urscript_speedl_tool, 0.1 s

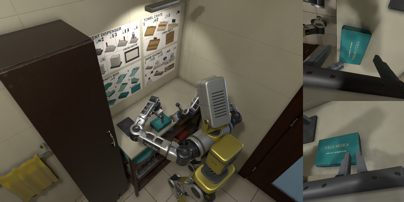R 149 1138 986, -58 70 42, 67 10 74, 14. L 43 1085 940, 13 98 11, -64 0 77, 110. Base. Camera 2032, 0 69 72, 100 0 0

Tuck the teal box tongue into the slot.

speedl(in_tool([0.028, 0.075, -0.148, 0.02, -0.01, -0.02]), a=5) # right
rq_move(165) # right
speedl(in_tool([0.103, -0.037, -0.131, -0.04, -0.17, 0.56]), a=5) # left
rq_move(0) # left
set_base([0.000, 0.000, 0.00])
